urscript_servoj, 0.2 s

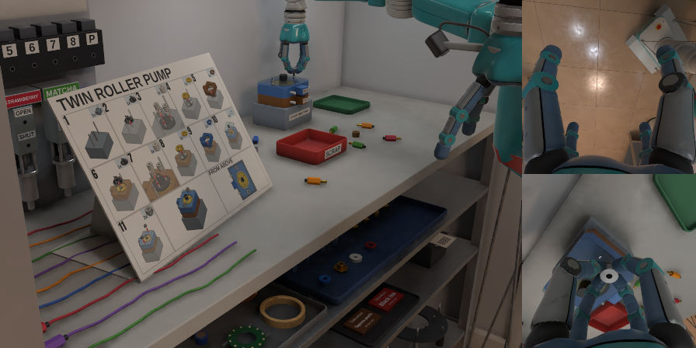R joints 83 89 -94 41 113 -88 -161, 402 -735 142, -1 0 -100, -63 78 0, 14, tips 0 -14 122, 14 0 121, 0 13 122, -13 0 121. L joints 88 69 -50 105 -72 112 -30, 418 280 265, 0 0 -100, 0 -100 0, 126, tips 0 73 123, 73 0 123, 0 -73 123, -73 0 123. Torso joints 408. Base. Camera 809 845 484, -18 -91 -37, -98 19 1
servoj([1.4422, 1.5550, -1.6482, 0.7230, 1.9640, -1.5408, -2.8168]) # right
rq_move(227) # right
set_thumb([0.000, -0.014, 0.122]) # right
set_index([0.014, 0.000, 0.121]) # right
set_middle([0.000, 0.013, 0.122]) # right
set_ring([-0.013, 0.000, 0.121]) # right
servoj([1.5306, 1.2048, -0.8661, 1.8260, -1.2529, 1.9519, -0.5202]) # left
rq_move(0) # left
set_thumb([0.000, 0.073, 0.123]) # left
set_index([0.073, 0.000, 0.123]) # left
set_middle([0.000, -0.073, 0.123]) # left
set_ring([-0.073, 0.000, 0.123]) # left
set_torso([0.408])
set_base([0.000, 0.000, 0.0000])

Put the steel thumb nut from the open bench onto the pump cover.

servoj([1.4347, 1.5571, -1.6467, 0.7326, 1.9663, -1.5327, -2.8124]) # right
rq_move(255) # right
set_thumb([0.000, 0.001, 0.113]) # right
set_index([-0.007, -0.001, 0.108]) # right
set_middle([0.000, -0.009, 0.108]) # right
set_ring([0.008, -0.001, 0.108]) # right
servoj([1.5301, 1.2057, -0.8657, 1.8263, -1.2528, 1.9518, -0.5207]) # left
set_base([0.000, 0.000, 0.0001])
